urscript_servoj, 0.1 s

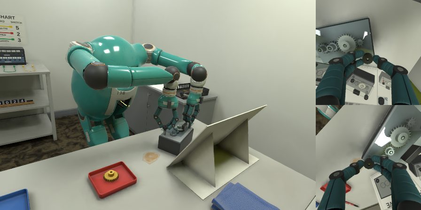R joints 97 44 -70 98 -95 91 -150, 482 -63 124, 0 -1 -100, 72 70 -1, 18, tips 0 -18 146, 12 16 146, -12 19 147. L joints 90 42 -59 88 -101 97 150, 529 88 122, -1 -1 -100, 4 100 -1, 19, tips 0 19 145, 12 -17 146, -12 -17 146. Torso joints 430. Base. Camera 936 -712 519, -58 74 -35, 76 64 9
servoj([1.6923, 0.7737, -1.2203, 1.7145, -1.6507, 1.5818, -2.6179]) # right
rq_move(218) # right
set_thumb([0.000, -0.018, 0.146]) # right
set_index([0.012, 0.016, 0.146]) # right
set_middle([-0.012, 0.019, 0.147]) # right
servoj([1.5732, 0.7299, -1.0240, 1.5333, -1.7592, 1.6952, 2.6225]) # left
rq_move(217) # left
set_thumb([0.000, 0.019, 0.145]) # left
set_index([0.012, -0.017, 0.146]) # left
set_middle([-0.012, -0.017, 0.146]) # left
set_torso([0.430])
set_base([0.000, 0.000, 0.0000])

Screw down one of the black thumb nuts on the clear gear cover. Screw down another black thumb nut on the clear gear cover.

servoj([1.6803, 0.7692, -1.2034, 1.7166, -1.6623, 1.5891, -2.1280]) # right
rq_move(254) # right
set_thumb([0.000, -0.004, 0.140]) # right
set_index([0.012, 0.008, 0.143]) # right
set_middle([-0.012, 0.007, 0.143]) # right
servoj([1.5912, 0.7398, -1.0504, 1.5313, -1.7401, 1.6738, 2.1262]) # left
rq_move(253) # left
set_thumb([0.000, 0.005, 0.139]) # left
set_index([0.012, -0.008, 0.143]) # left
set_middle([-0.012, -0.007, 0.142]) # left
set_base([0.000, 0.000, -0.0002])
